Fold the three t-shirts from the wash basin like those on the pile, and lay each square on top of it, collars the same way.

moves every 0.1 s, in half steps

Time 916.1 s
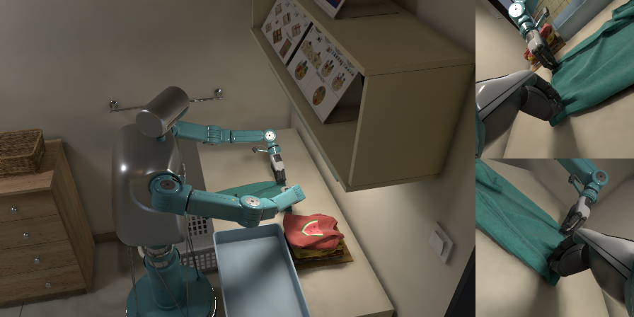C537 R544840613499599514493486599000t515546622i521553624m504552624e503774534 L540840655505599487463514592000t516458622i521444625m504444624e461794689

Rt502509497 Lt500490497
Lm500503499
R501498502i500492497 L500498500i499509497
R500492504 L501494497t501490496
R499488509i499491497 L502490495m501504499
R499488509t502509496m501497499 L501490493
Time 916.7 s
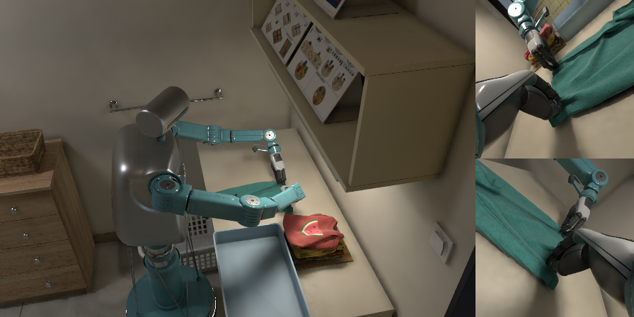C537 R544839614499599514493486599000t515547622i522553624m504552624e503773535 L540839654505599487463514592000t516458622i520443625m504444624e461793689

R499490507 L501490493t501489496i500510496
R500500500t502510496 L500500500
Rm500497499
hold
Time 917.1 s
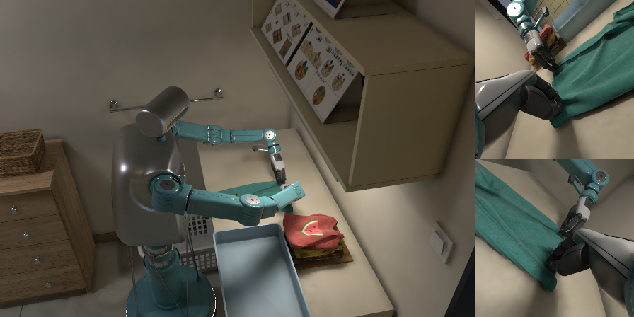C537 R544838615499599514493486599000t515546622i521553625m505552624e503773535 L540838654505599487463514592000t516458623i521443625m505444624e461793689

Ri500491496 Lm500504498
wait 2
Rt502507497i499493497m500499499 L501498497
R502500499496500500500t501500500i499498499m500501500 L500496496
Rt500489502i500507501m500508501 L501494493
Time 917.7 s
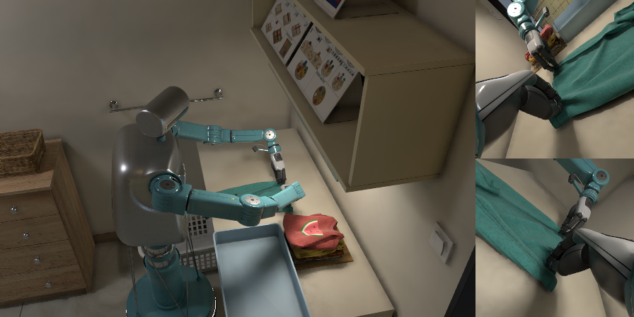C537 R544838615499599514493486599000t515546622i521552624m504552624e503772535 L540838654505599487463514592000t516458623i521443625m504444624e461793688

R502500499496500500500t500491502i500504501m500504501 L502494495
R501500497496500500500t500489502i500507501m500508501 L502494495
R502498499494500500500t500495501i500503501m500502501 L501494493
R502498499496500500500t500493500i500506500m500506500 L501492493
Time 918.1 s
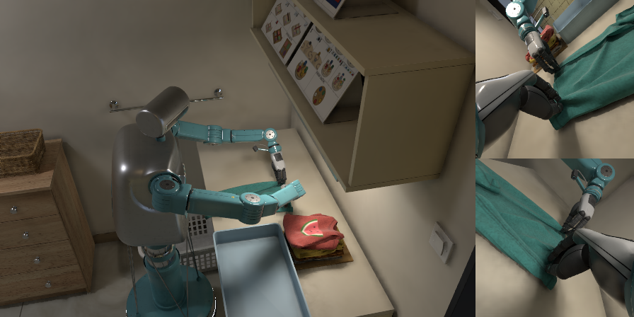C537 R544838614499600509493491599009t515535624i521559626m504559625e503771536 L540837652505599487463514592000t516458623i521443625m504444624e462793688

R502498499496500500500t500491500i500508500m500508500 L501492493
R501500497496500500500 L501494493
R501504497496500500500t500495500 L503496490
R501506497496500500500 L503496490
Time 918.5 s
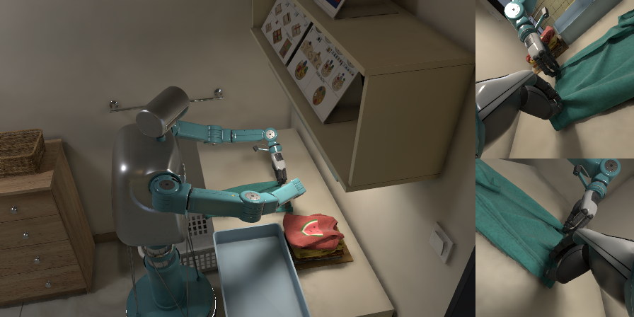C537 R545838614499600507493493600024t515527624i521566626m504566625e504770537 L541835651505599487463514592000t516458623i521443625m504444624e462793688

R501506497 L501496493
R501504497497500499500 L501496493
R501506497497500499500 L501498493
R502504499497500499500 L501498493
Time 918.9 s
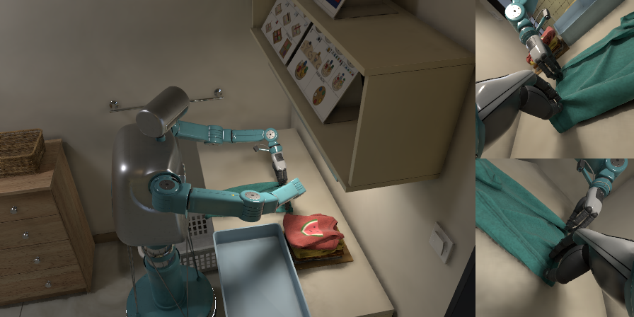C537 R545839613500600504493496600026t515526624i521567626m504567625e504770538 L541835649505599487463514592000t516458623i521443625m504444624e463793687

R502502499
hold
hold
R499500498
R499502496
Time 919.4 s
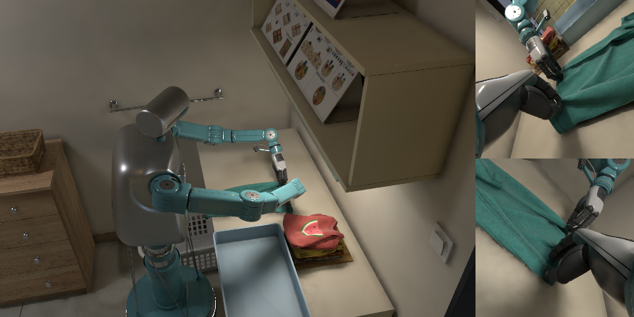C537 R545840613500600504493497600026t515526624i521567626m504567625e504770538 L541834649505599487463514592000t516458623i521443625m504444624e463793687

hold
hold
hold
R500502500499500503500
R498504501
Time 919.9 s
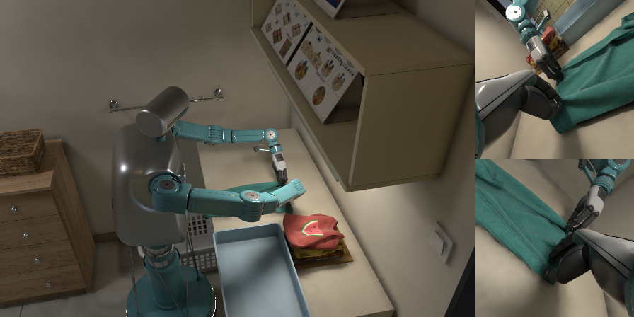C537 R545840612500600503493497600026t515526624i521567626m504567625e504771538 L541835649505599487463514592000t516458623i521443625m504444624e463793687

R498506501
hold
R499502498
hold
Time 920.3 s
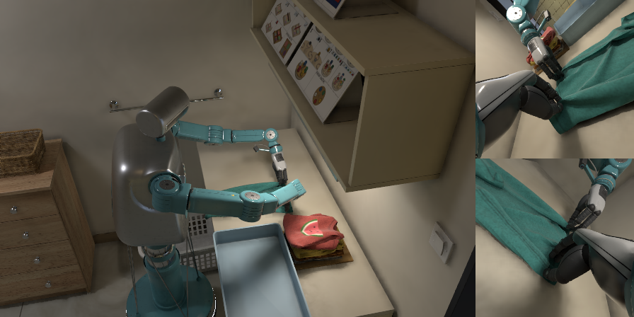C537 R545841612499600503493497600026t515526624i521567626m504567625e503771538 L541835649505599487463514592000t516458623i521443625m504444624e463793687

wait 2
Rt501503499i500497499m500499499
Rt501510498i499492498m500497499
Rt502516496i499489497m500495498
Rt501516496i499490497m500495499
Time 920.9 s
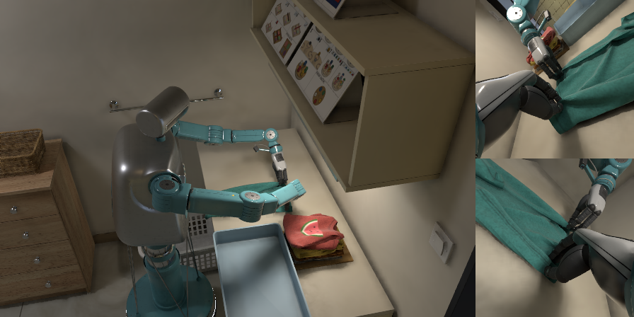C537 R545841612499600503493497600013t516534623i521560624m504565624e503771538 L541835649505599487463514592000t516458623i521443625m504444624e463793687

Rt501512496i500493498m500495499
R502500499i500495499
Rt500506498m500497500
R500502500t500506498i500494498
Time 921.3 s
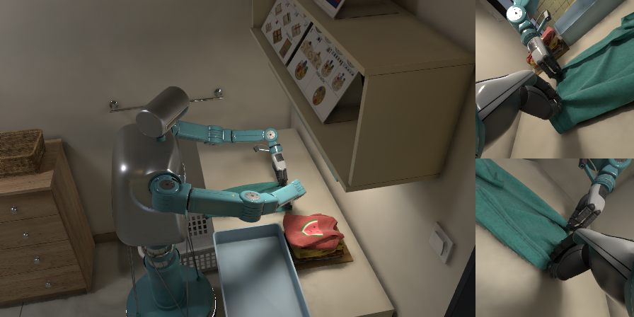C537 R545841612499600503493497600002t516542621i521557623m504560623e503771538 L541835649505599487463514592000t516458623i521443625m504444624e463793687

Rt501507498i500493498m500497500
Rt501508498
R499500498i500492498
Rt501509497i499491497m500497499
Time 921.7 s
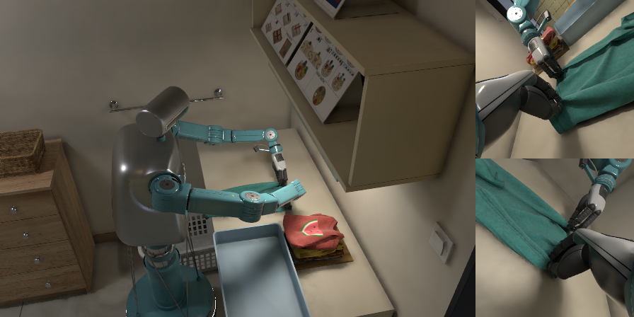C537 R545841612499600503493497600000t516542621i521557624m504558624e503771538 L541835649505599487463514592000t516458623i521443625m504444624e463793687

R501500497
Rm500497499
hold
Ri500490497
Rt501510497
hold
Rt501511496m500497499
Ri499489496
Rt501511496
hold
Rm500497500
hold
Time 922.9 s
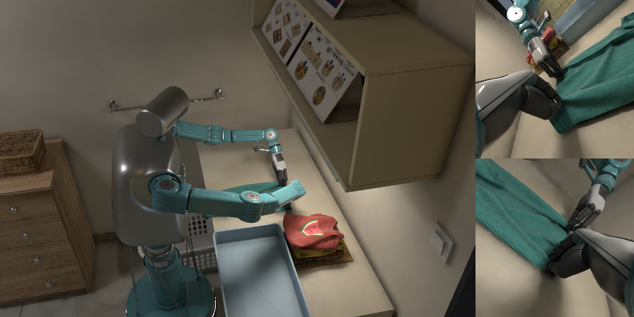C537 R545841612499600503493497600000t516542622i521556625m504555623e503771538 L541835649505599487463514592000t516458623i521443625m504444624e463793687

Rt501512495
Ri499488496
hold
R499496503502500499500
R500492504t501513495i499488495m501497499
R502488506503500501500
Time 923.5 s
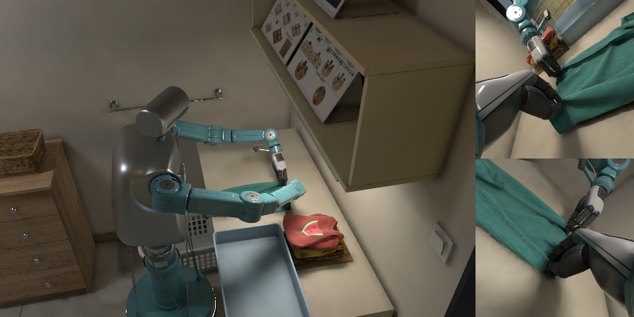C537 R545840612499600504493496600000t516542623i521555625m504554624e503771538 L541835649505599487463514592000t516458623i521443625m504444624e463793687

R500486506503498501500
R500486504504498499500
R500486504504500499500
R501488504
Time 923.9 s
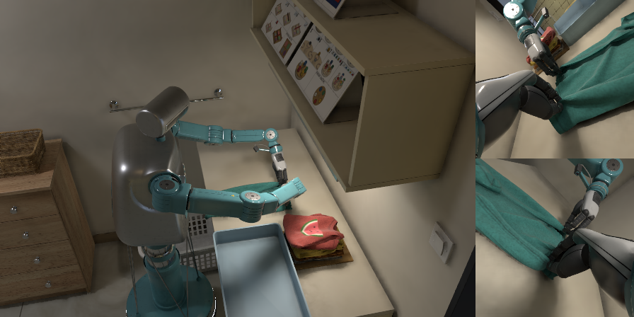C537 R545837613500600506493494600000t516542623i521555625m505554624e504770537 L541835649505599487463514592000t516458623i521443625m504444624e463793687

R500490506503500501500
R500494504
hold
R500500500
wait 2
R500498504502500499500 L500500500497500499500
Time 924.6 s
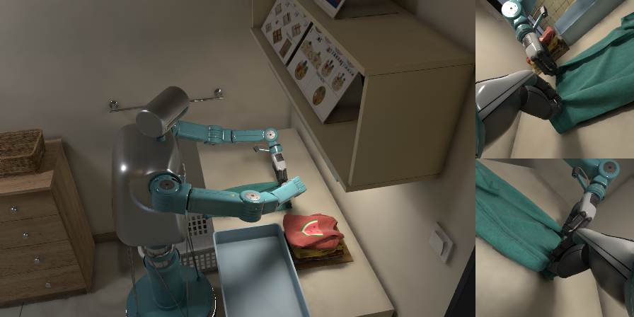C537 R545836614499600507493493599000t516542623i521555625m505554624e504770537 L541835649505599487463514592000t516458623i521443625m504444624e463793687

R502496510506500500500
R501496513509500501500 L500502500495500498500
R500498511507500501500 L499502498495500498500
R502498510506500500500 L499504498493498499500
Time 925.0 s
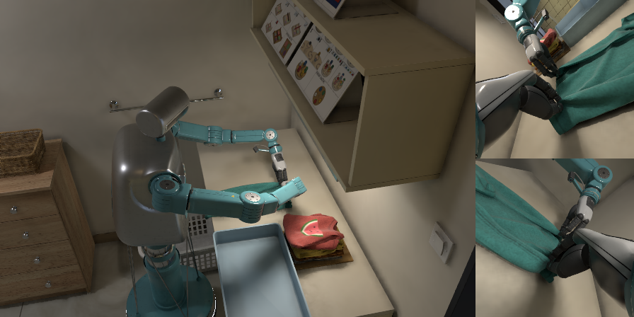C537 R545835617499599512493488599000t516542623i521555625m505554624e503771538 L541835649507598484463517591000t516458623i521443625m504444624e462793687

R502496510506500500500 L499502498495500498500
R502496510509500501500 L500502500495500498500
R500496511509500501500 L501502497495500498500
R500498511506500500500 L501504497495500498500
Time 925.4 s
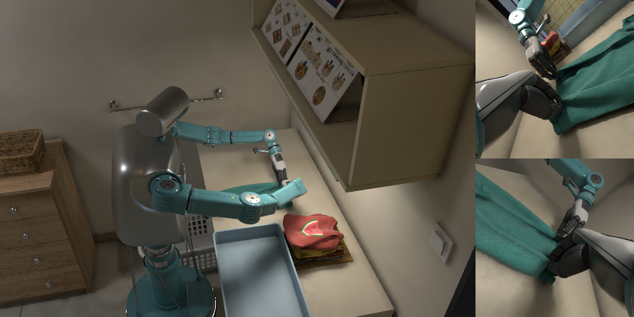C537 R545835619499599517493483598000t516542623i521555625m505554624e503773538 L541835648508598481463521591000t516458623i521443625m504444624e461795687

R501498513506500500500 L501502497495500498500
R501502513509502501500 L502504499495500498500
R501506513509500501500 L501506497495500498500
R500508511506500500500 L499506498495500498500
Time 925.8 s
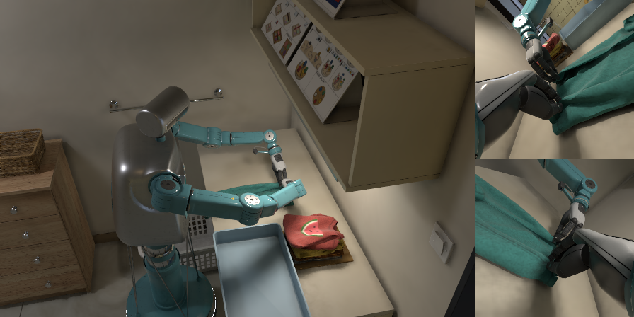C537 R545835622498597523493477597000t516542623i521555625m505554624e502775539 L541836647510597477464525590000t516458623i521443625m504444624e461796687

R500508511506500500500 L499506498
R500510511507500501500e497508508 L499506498496500500500
R499510509507500501500 L501506497495500498500
R500508511506500500500 L501508497495500498500
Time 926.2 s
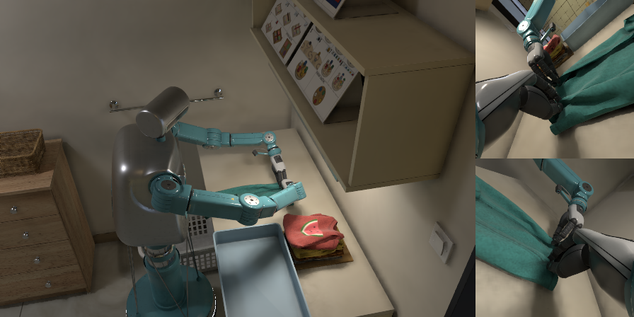C537 R545837624498596527493473596000t516542623i521555625m505554624e502778541 L541837647511596473464529589000t516458623i521443625m504444624e460797686

R497508510506500500500 L501506497
R499506507504500500500 L499504498497500499500
L500502500
hold
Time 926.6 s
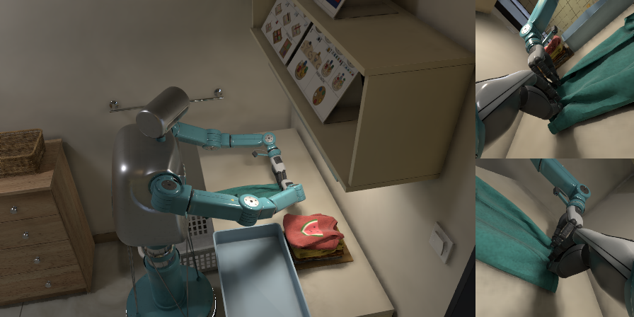C537 R545838626498595530493470595000t516542623i521555625m505553624e501779542 L541838646512595471464531588000t516458623i521443625m504444624e460798686

hold
hold
R501502497 L500502500503500501500
R500504496497500499500 L499504503
R502502495496500500500t501507497i500493497m500501499 L499500503505500502500t500495498i500506498m500501499
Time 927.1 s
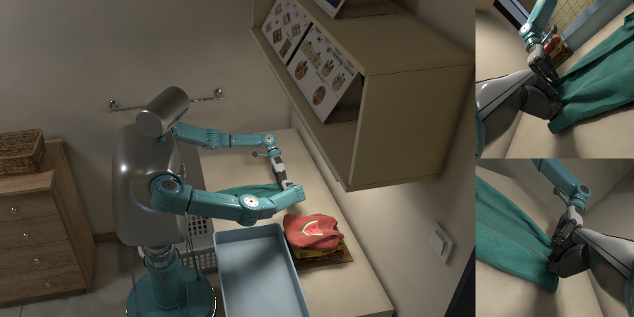C537 R545838625498595530493470595000t516542623i521555625m505553624e501779542 L541839647511595472464530589000t516458623i521443625m504444624e460797686

R502496495496500500500t500499500i500498499m500503501 L497496503505498502500t499502500i500501499m500498500
R502488495494506500500t500488501i500508500m499510501 L498488505505492502500t499513502i500492501m500491501
R500482494494512500500t499492502i500504500m499505501 L496484506505488502500t499509502i500496501m500496501
R500478494494516500500t500487502i500510501m500508501 L496480506505486502500t500513502i500491501m500492501
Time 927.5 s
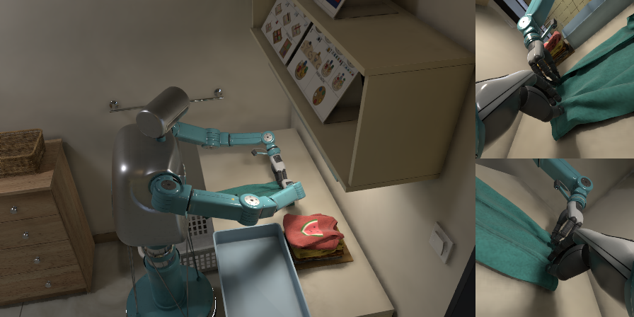C537 R546837624499597526496474596007t515537623i521558625m504559625e502776539 L541837648511596476461526588009t515464624i521440625m504439625e459798688

R499478492494516500500t500495501i500504500m500503500 L494478507506484504500t500504500i500498500m500498500
R497476493494516500500t500493500i500507500m500507500 L494476507506484504500t500506500i500494500m500494500
R496476491494518500500t500499500i500501500m500501500 L493476505505482502500t500500499i500499500m500499500
R494480490494522500500t500495500i500505500m500505500 L491480504503478503500t500504500i500495500m500495500
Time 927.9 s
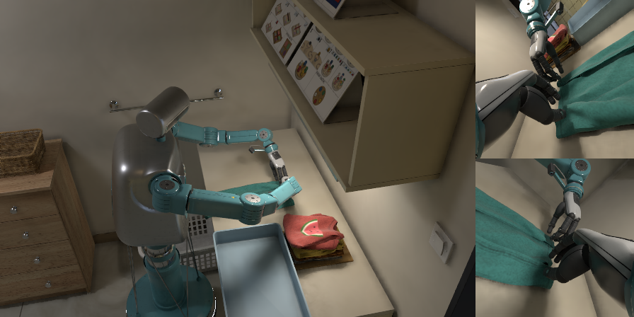C537 R545832622502598522507478597023t515528624i521566625m504566625e504769534 L540832649511598482450521584023t515472624i521434626m504434625e455798692

R492482490494526502500t500498500i500502500m500502500 L486482503504476505500t500502500i500498500m500499500
R489484494494528502500t500496500i500504500m500504500e505424496 L484484504504474505500t500504500i500496500m500496500
R487484494494530502500t500498500i500502500m500502500 L484482504504472505500i500498500m500498500
R486484493495530504500t500497500i500503500m500503500 L485484506504472505500t500503500i500497500m500497500
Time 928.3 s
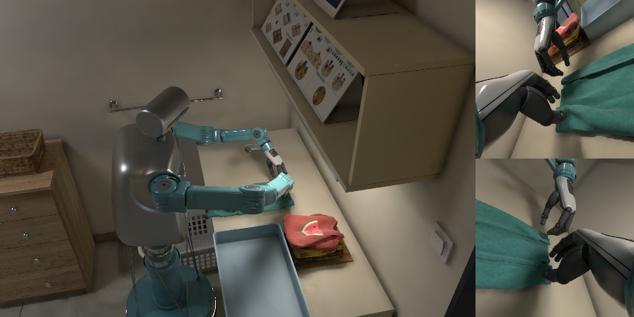C537 R543828620505599516528483594030t515524624i521570625m504569625e505754532 L537828650511599487433517573030t515476624i521430626m504430625e451799697

R487484490495528504500 L487486505504474505500e486498519
R494490491496518501500 L493490503501484504500
Re498484505 L496494501
R499502498
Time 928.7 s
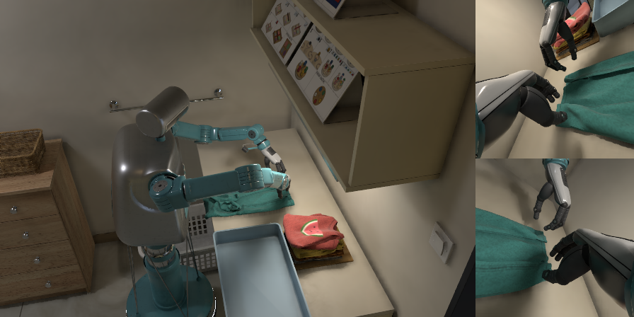C537 R541826619505599514541485590034t515523624i521571625m504571625e504740538 L535826651510599490424514564033t515477624i521429626m504429625e449799699

Re504532473 L502500499500500500500
Re504542468
Re505550465
Re503550469 L499504498500500500500
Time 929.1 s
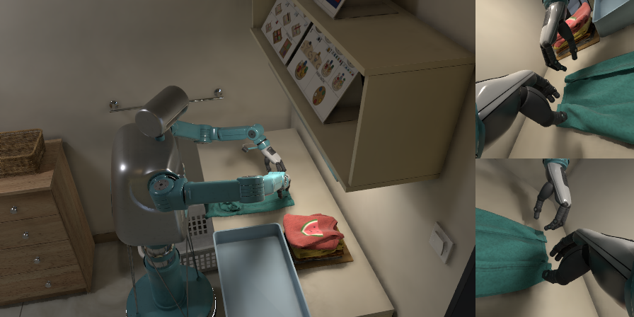C537 R541826618505599513541486590034t515523624i521572625m504571625e504747532 L535826651510599490424514564034t515477624i521429626m504429625e449798699

Re501554471
Re498554475
R497498497499506503500t500499500i500501500m500501500e499538481 L494496500501494502500t500502500i500499500m500499500
R493492492497518503500 L493490503503484503500
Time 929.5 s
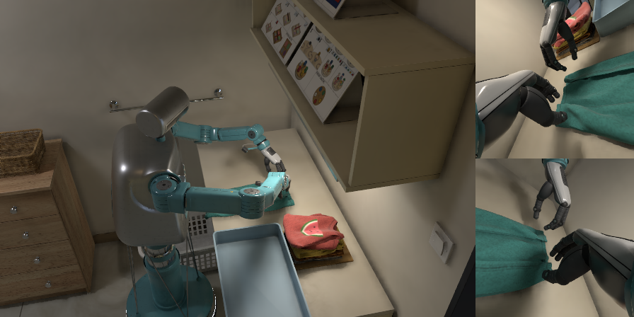C537 R541826618505599513542486589034t515522624i521572625m504572625e504757527 L534826651510599490423514563034t515477624i521428626m504429625e449799699

R488486492494526502500t500498500i500502500m500502500 L486486503504474505500t500502500i500498500m500498500
R486482493494530502500 L482484503504472505500
R488484492494530502500t500497500i500502500m500502500 L483486500504472505500t500502500i500498500m500498500
R490484491494530502500 L484488502504472505500
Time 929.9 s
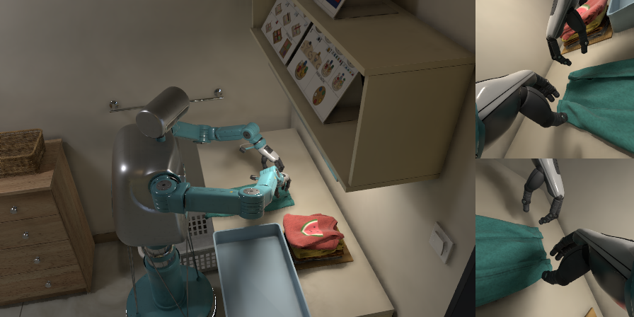C537 R539823616505600508560490580038t515521624i521574625m504574625e504755526 L531823652508600495412509547038t515479624i521426626m504427625e447799700

R493486492494522502500 L488490503503478503500
R494494496496512501500
L498498501501498502500
L500500500
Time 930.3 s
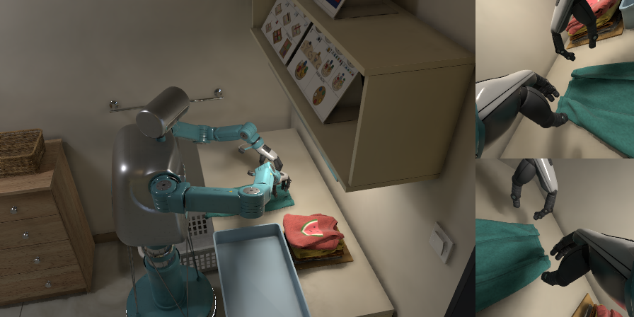C537 R538821615505600505568493573040t515519624i521574625m504574625e504755526 L530821652507600497408507538040t515480624i521426626m504426625e447799700

hold
R501500502 L502502499500498500500
R507508506500506500500 L506508500501492502500
R511516511499514503500 L512518502501486502500
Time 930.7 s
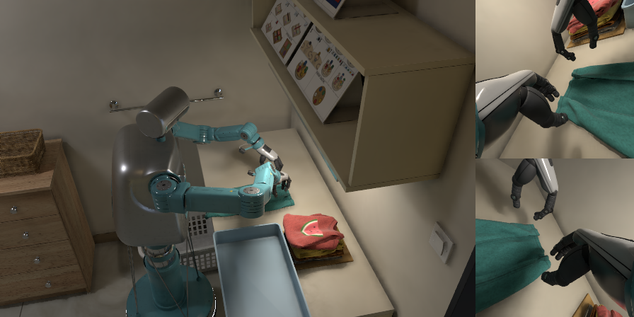C537 R538822616505600505569493572040t515519624i521574625m504574625e504755527 L530822652506600498407507536040t515480624i521426626m504426625e448800700

R513522512499518503500 L516522502501484502500
R513522512499518503500 L517522504501482502500
R513522512498518501500 L516520502501482504500
R514522514498518501500m500501500 L516520502501482504500t500501500i500499500m500499500
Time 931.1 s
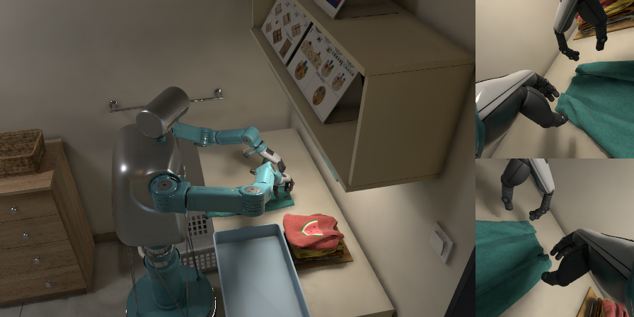C537 R541826618503600503578495562040t515519624i521575625m504574625e505758532 L533827653504600499403504524040t515480624i521426626m504426625e449801696

R514522514499518503500 L516520502501482502500
R515522511499518503500 L516522502501482502500
R513522510499518503500 L516524502501482502500
R511522511498518501500 L514522503501484502500
